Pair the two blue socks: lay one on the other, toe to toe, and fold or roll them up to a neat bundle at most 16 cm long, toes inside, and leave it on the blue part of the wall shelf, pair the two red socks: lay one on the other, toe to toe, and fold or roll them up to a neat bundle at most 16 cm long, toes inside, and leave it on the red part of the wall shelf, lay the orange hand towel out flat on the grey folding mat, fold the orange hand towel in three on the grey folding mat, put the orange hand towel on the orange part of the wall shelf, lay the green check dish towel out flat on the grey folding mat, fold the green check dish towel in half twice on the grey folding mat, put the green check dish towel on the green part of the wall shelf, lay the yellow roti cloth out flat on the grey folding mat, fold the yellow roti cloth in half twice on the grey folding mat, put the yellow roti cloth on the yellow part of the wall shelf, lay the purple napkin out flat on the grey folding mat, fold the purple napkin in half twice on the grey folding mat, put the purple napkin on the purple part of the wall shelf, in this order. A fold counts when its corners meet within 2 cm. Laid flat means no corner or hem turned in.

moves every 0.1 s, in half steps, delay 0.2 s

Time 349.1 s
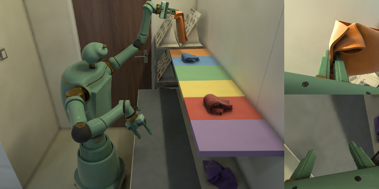C529 R500699492551585486582447478070e427650444 L568553658598518509482598498008e496612665

B517517483
B515514485
B512511487
B509509491
B506506494
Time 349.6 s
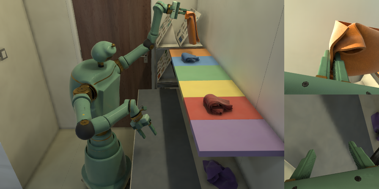C529 R506699492550585483580447473070e429650449 L585553652598518502482598499008e512612664

B503503497
hold
hold
hold
hold
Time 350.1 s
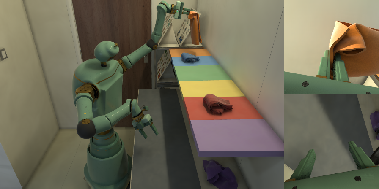C529 R507699492550585482580447471070e430650450 L589553651598518501482598499008e515612664

hold
hold
hold
hold
hold
